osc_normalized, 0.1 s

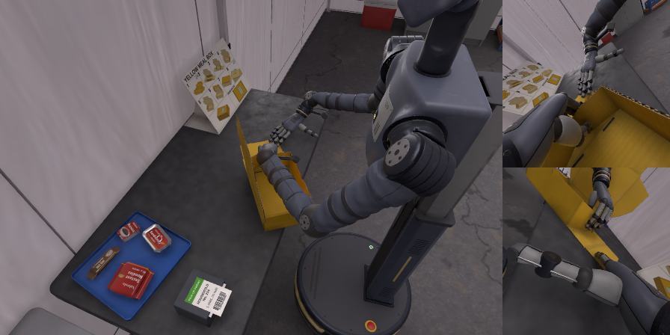R 402 -379 725, 13 18 -98, 56 80 22, 96, tips 123 4 34, 27 144 96, 4 156 99, -18 148 94, -38 123 85. L 442 -171 794, 3 -21 -98, -15 97 -21, 0, tips 16 -48 120, 24 -61 127, 4 -59 130, -14 -59 122, -31 -60 111. Base. Camera 272 733 1759, 19 -65 -73, -97 -25 -3

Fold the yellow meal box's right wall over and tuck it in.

[-0.030, -0.011, -0.004, -0.002, 0.000, -0.033, -1.00, 0.000, 0.000, 0.000, 0.000, 0.000, 0.000, 0.000, 0.000, 0.000, 0.000, 0.000, 0.000, 0.000, 0.000, 0.000, 0.000, 0.000, 0.000, 0.000, 0.000, 0.000, 1.00, 0.000, 0.000, 0.000, 0.000, 0.000, 0.000, 0.000, 0.000, 0.000, 0.000, 0.000, 0.000, 0.000, 0.000, 0.000, 0.000, 0.000, 0.000]
